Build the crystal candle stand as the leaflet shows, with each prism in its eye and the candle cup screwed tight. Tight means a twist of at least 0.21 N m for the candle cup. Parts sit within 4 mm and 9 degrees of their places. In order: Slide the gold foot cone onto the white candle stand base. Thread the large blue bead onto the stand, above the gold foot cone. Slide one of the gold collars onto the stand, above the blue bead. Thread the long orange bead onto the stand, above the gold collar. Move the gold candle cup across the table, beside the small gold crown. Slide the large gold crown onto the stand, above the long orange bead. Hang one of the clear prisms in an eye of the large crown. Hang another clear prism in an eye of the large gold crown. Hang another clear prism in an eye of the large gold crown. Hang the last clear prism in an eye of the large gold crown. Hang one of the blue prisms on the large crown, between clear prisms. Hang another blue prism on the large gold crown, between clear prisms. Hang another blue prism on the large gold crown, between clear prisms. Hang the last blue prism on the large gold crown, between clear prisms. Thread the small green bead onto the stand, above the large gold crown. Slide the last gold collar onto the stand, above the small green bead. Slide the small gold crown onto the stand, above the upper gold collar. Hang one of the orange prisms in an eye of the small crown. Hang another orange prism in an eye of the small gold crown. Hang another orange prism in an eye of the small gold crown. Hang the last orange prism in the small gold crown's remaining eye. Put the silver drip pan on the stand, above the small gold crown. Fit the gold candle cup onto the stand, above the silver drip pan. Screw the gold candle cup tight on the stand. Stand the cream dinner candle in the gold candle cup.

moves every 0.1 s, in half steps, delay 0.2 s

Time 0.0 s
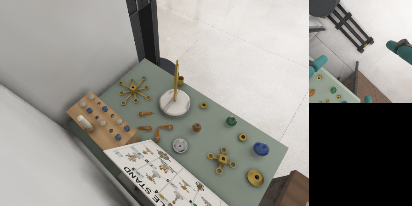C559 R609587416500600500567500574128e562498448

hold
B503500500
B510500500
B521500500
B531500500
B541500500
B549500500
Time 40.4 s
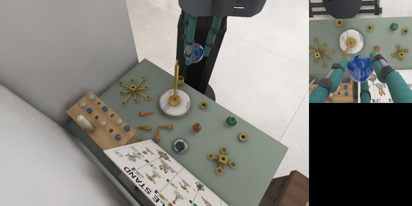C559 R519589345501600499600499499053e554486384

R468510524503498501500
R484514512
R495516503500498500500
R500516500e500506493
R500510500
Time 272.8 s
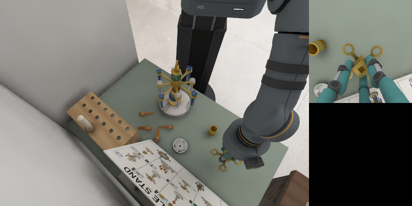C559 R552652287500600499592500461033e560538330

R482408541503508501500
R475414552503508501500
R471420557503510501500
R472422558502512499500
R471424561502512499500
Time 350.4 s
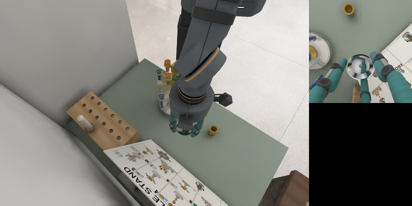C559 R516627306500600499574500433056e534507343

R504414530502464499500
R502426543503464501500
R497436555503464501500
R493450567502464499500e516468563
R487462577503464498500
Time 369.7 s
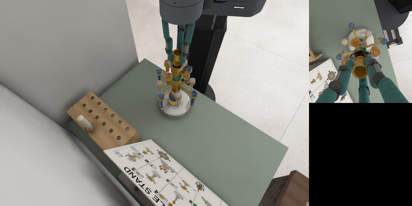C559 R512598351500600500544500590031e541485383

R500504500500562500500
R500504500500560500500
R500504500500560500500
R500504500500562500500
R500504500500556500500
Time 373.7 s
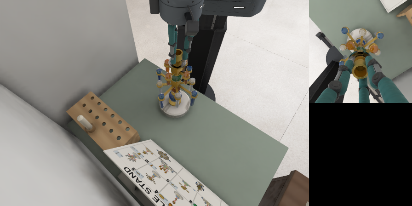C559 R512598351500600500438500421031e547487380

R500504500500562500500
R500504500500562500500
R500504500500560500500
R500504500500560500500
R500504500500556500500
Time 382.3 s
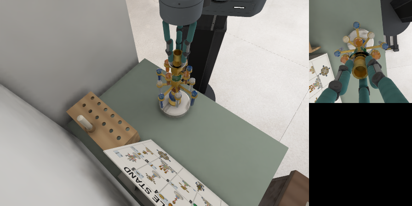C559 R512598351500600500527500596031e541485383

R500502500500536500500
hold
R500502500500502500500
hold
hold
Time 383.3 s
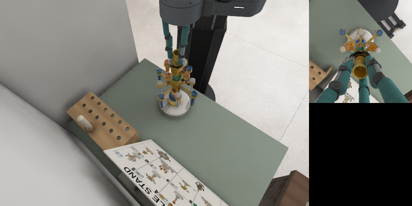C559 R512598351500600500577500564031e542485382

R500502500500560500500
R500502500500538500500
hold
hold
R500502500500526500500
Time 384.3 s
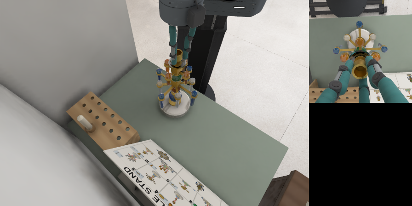C559 R512598351500600500599500485031e544486381

R500502500500536500500
hold
hold
R498502501500526500500
R498502501500554500500
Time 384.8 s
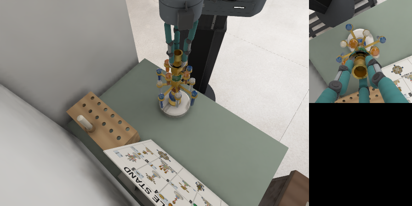C559 R512598351500600500591500458031e544486381

R498502501500564500500
R498502501500564500500
R498502501500562500500
R501502502500558500500
R501502502500538500500
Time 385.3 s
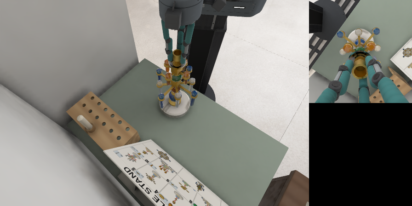C559 R512599351500600500555500417031e545486380

hold
hold
hold
R499502503500526500500
R499502503500552500500
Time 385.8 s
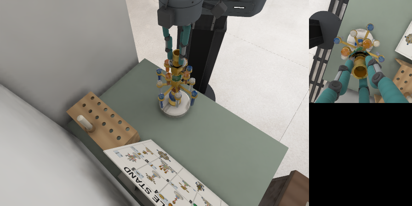C559 R512599351500600500540500408031e545486380

R499502503500562500500
R501502502500564500500
R501502502500564500500
R501502502500560500500
R501502502500538500500
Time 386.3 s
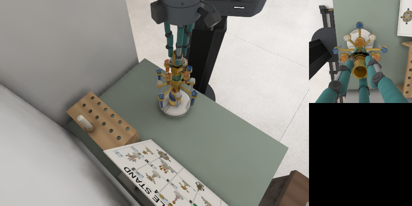C559 R512599351500600499487500401031e546487380

hold
hold
R501502502502526499500
R501502502502552499500
R501502502500562500500
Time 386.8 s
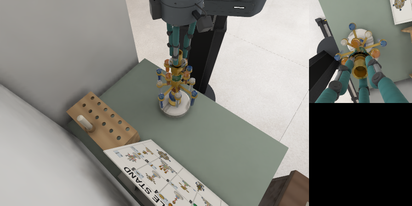C559 R512599351500600500463500407031e546487380

R501502502500564500500
R501502502500564500500
R501502502500560500500
R501502502500538500500
hold
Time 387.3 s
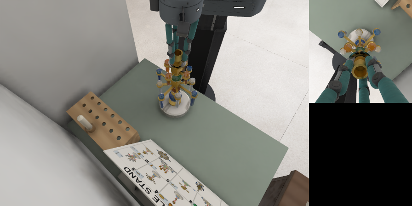C559 R512599351500600500418500443031e547487380

hold
R501502502502526499500
R501502502502552499500
R501502502500564500500
R502502499500564500500
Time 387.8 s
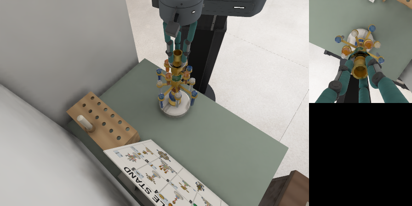C559 R512599351500600500406500465031e547487379

R502502499500564500500
R502502499500560500500
R502502499502538499500
hold
hold
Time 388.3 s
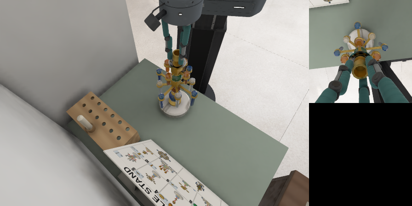C559 R512599351500600500401500517031e547488379

hold
R502502499500526500500
R503502501500552500500
R503502501500562500500
R502502499500564500500
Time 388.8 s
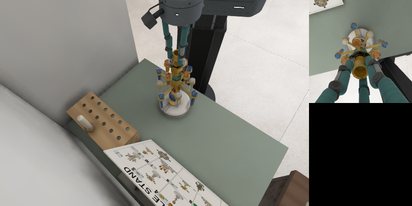C559 R512599351500600500406500535031e548488379

R502502499500566500500
R502502499500560500500
R502502499500538500500
hold
hold
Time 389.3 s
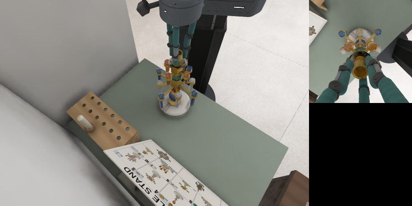C559 R512599351500600500437500577031e548488379

hold
R500502500500500500514
R500500500
hold
R499498498500496500500
R499500498500484500500
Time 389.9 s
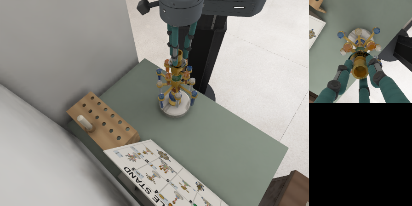C559 R512599351500600500437500578041e548488379

R500500500500466500500
R500500500500438500500
R500500500500414500500
R500500500500404500500
R500500500500402500500
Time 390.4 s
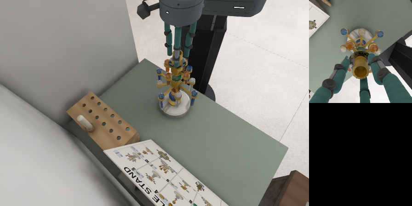C559 R512599350500600500414500552045e548488379

R500500500500402500500
R498500501500404500500e502502499
R500500500500404500500
R502500499500402500500
R500500500500402500500
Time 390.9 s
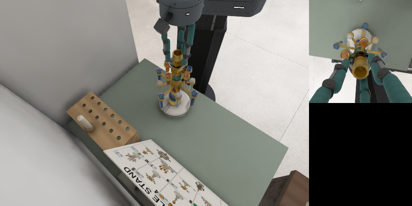C559 R512599350500600500407500464045e548488379

R498500501500402500500
R498500501500402500500
R502500499500404500500
R500500500500404500500
R500500500502402499500
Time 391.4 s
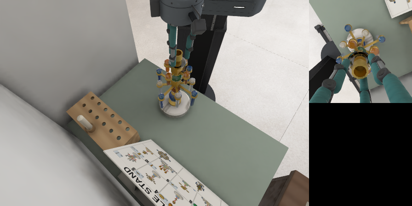C559 R512599351499600500471500404045e547487380

R500500500502402499500
R500500500499402498500
R500500500499404498500
R500502500500404500500
R500500500500404500500
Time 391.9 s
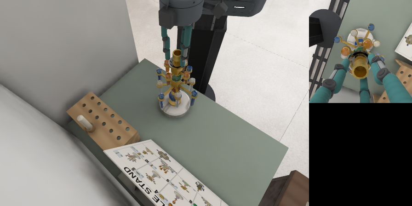C559 R512599351500600500558500419045e546486380

R500500500500402500500
R500500500500402500500
R500500500500404500500
R500500500502402499500
R500500500502402499500
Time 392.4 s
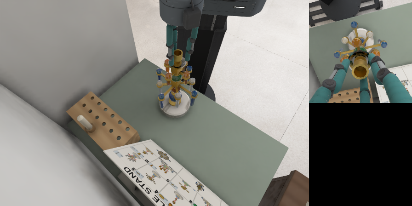C559 R512599350500600500600500496045e544485381

R500500500500404500500e497500502
R500500500499404498500e498500504
R500500500500402500500
R500500500500402500500
R498500501500404500500
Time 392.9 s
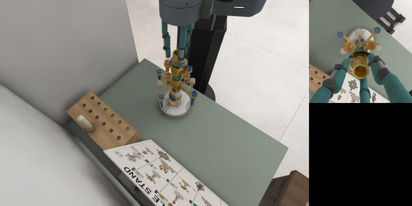C559 R512599351500600500564500577045e542485382

R498500501500408500500
R500500500500428500500
R500500500500452500500
R500500500500476500500
hold
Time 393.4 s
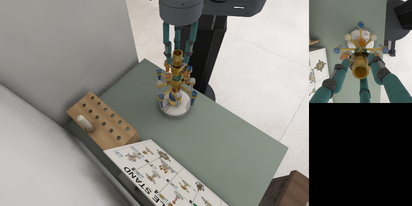C559 R512599351500600500491500600045e540485384

hold
R502500499500500500484
hold
hold
hold
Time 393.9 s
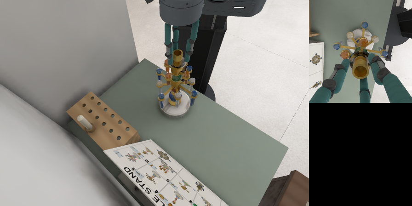C559 R512599351500600500484500599040e540485384

hold
hold
hold
R500500500500500500497
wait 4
R500502500500522500500
R500502500499542498500
R500502500499552498500
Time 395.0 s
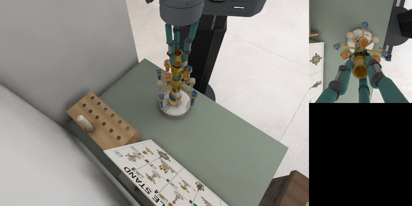C559 R512599351500600500486500599031e540485384

R500504500500552500500
R500504500500552500500
R500504500500548500500
R500506500500532500500
hold
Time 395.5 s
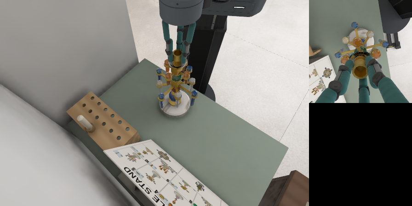C559 R512599351500600500532500595031e541485383

hold
hold
R500504500502522499500
R500504500502542499500
R500504500500550500500
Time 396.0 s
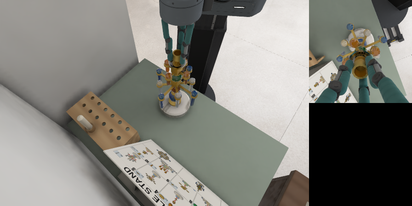C559 R512599351500600500542500591031e542485383

R500504500499552498500
R500504500499554498500
R500504500500550500500
R500504500500530500500
hold
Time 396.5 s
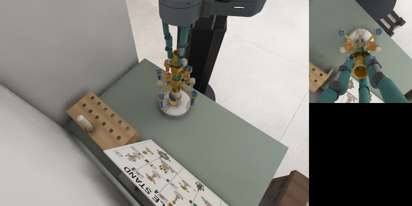C559 R512599351500600500579500562031e542485382

hold
R500504500500522500500
R500504500500544500500
R500504500500552500500
R500504500500552500500
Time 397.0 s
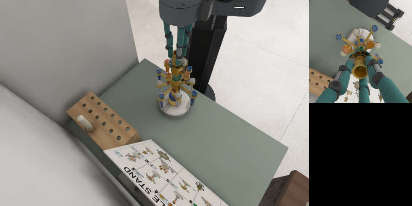C559 R512599351500600500589500545031e543486381

R500504500500552500500
R502504499500548500500
R502504499500532500500
hold
hold
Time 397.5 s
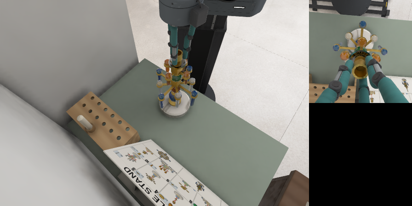C559 R512599351500600500600500502031e544486381

R500504500500522500500
R500504500500542500500
R500504500500550500500
R500504500500552500500
R502504499500552500500
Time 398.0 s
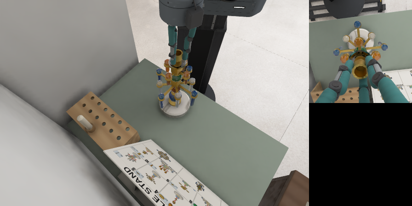C559 R512599351500600500598500480031e544486381

R502504499500550500500
R502504499500532500500
hold
hold
R502504499500522500500
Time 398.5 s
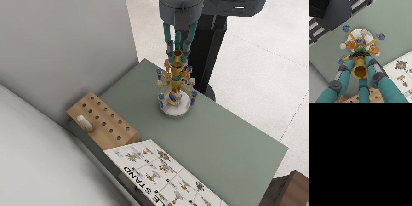C559 R512599351500600500584500446031e545486380

R500504500500544500500
R500504500500552500500
R500504500500552500500
R500504500500552500500
R500504500500548500500
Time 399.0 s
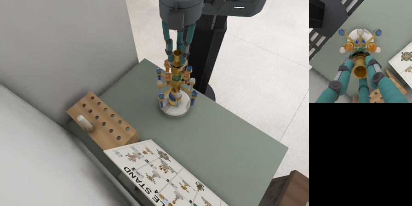C559 R512599351500600500564500423031e545486380

R500504500500530500500
R500504500500512500500
hold
hold
R500504500500522500500
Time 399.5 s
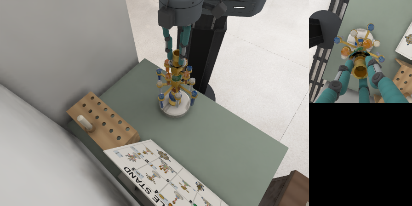C559 R512599351500600500541500409031e545486380

R500504500500542500500
R500504500500552500500
R500504500500552500500
R500504500500552500500
R500504500500548500500
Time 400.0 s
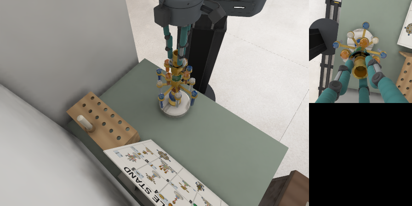C559 R512599351500600500512500401031e546487380

R500504500500532500500
hold
hold
hold
R500504500500522500500
